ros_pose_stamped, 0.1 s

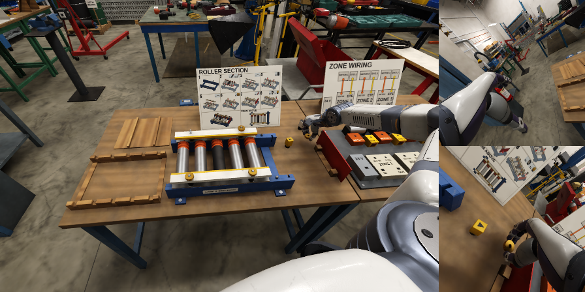R 499 -690 64, -4 -11 -99, 96 -28 -1, 24, tips 15 26 124, 24 66 125, 7 64 125, -10 42 57, -21 41 52. L 441 395 485, 42 0 -91, -91 0 -42, 96, tips 15 12 123, 21 -106 124, 4 -106 125, -13 -107 122, -28 -104 102. Base. Camera 122 -37 656, 61 -31 -72, -45 -89 0
right_pose: {position: {x: 0.4986, y: -0.6899, z: 0.0643}, orientation: {x: 0.798, y: 0.599, z: -0.051, w: 0.030}}
right_gripper: {position: 0.0239}
right_thumb: {thumb_x: 0.0152, thumb_y: 0.0261, thumb_z: 0.1242}
right_index: {index_x: 0.0236, index_y: 0.0656, index_z: 0.1249}
right_middle: {middle_x: 0.0066, middle_y: 0.0645, middle_z: 0.1254}
right_ring: {ring_x: -0.0096, ring_y: 0.0416, ring_z: 0.0566}
right_little: {little_x: -0.0214, little_y: 0.0407, little_z: 0.0516}
left_pose: {position: {x: 0.4411, y: 0.3952, z: 0.4845}, orientation: {x: -0.690, y: 0.691, z: -0.153, w: 0.153}}
left_gripper: {position: 0.0960}
left_thumb: {thumb_x: 0.0150, thumb_y: 0.0120, thumb_z: 0.1231}
left_index: {index_x: 0.0211, index_y: -0.1057, index_z: 0.1242}
left_middle: {middle_x: 0.0040, middle_y: -0.1062, middle_z: 0.1253}
left_ring: {ring_x: -0.0126, ring_y: -0.1069, ring_z: 0.1215}
left_little: {little_x: -0.0282, little_y: -0.1044, little_z: 0.1022}
base: {forward: 0.0000, left: 0.0000, turn_left: 0.000}

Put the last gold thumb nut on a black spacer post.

right_pose: {position: {x: 0.5011, y: -0.6676, z: 0.1123}, orientation: {x: 0.785, y: 0.617, z: -0.050, w: 0.031}}
right_gripper: {position: 0.0085}
right_thumb: {thumb_x: 0.0153, thumb_y: 0.0360, thumb_z: 0.1222}
right_index: {index_x: 0.0235, index_y: 0.0606, index_z: 0.1239}
right_middle: {middle_x: 0.0055, middle_y: 0.0585, middle_z: 0.1235}
right_ring: {ring_x: -0.0106, ring_y: 0.0422, ring_z: 0.0562}
right_little: {little_x: -0.0213, little_y: 0.0415, little_z: 0.0509}
left_pose: {position: {x: 0.4409, y: 0.3954, z: 0.4845}, orientation: {x: -0.690, y: 0.691, z: -0.153, w: 0.153}}
base: {forward: 0.0000, left: 0.0001, turn_left: 0.000}
